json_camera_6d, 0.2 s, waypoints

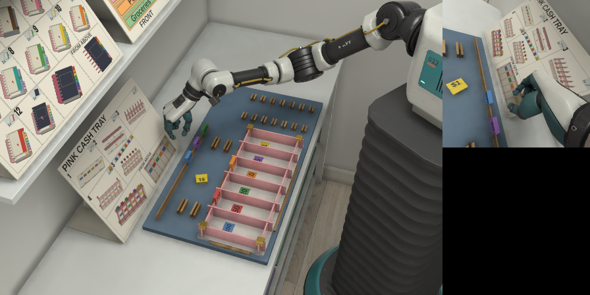R -135 -41 1688, -1 72 69, -89 31 -33, 10, tips 15 29 124, 15 64 125, 6 44 74, -10 40 66, -22 39 60. Base. Camera 1261, -2 -71 -70
{"arm": {"position": [-0.135, -0.041, 1.688], "rotation": [0.450, 0.622, -0.640, -0.893, 0.308, -0.328], "gripper": 0.010, "thumb": [0.015, 0.029, 0.124], "index": [0.015, 0.064, 0.125], "middle": [0.006, 0.044, 0.074], "ring": [-0.010, 0.040, 0.066], "little": [-0.022, 0.039, 0.060]}, "base": [0.000, 0.000, 0.000]}

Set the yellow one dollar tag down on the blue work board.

{"arm": {"position": [-0.131, -0.036, 1.684], "rotation": [0.431, 0.654, -0.622, -0.902, 0.303, -0.307], "gripper": 0.022, "thumb": [0.015, 0.019, 0.124], "index": [0.015, 0.075, 0.125], "middle": [0.006, 0.044, 0.075], "ring": [-0.010, 0.040, 0.066], "little": [-0.022, 0.039, 0.060]}, "base": [0.000, 0.000, 0.000]}
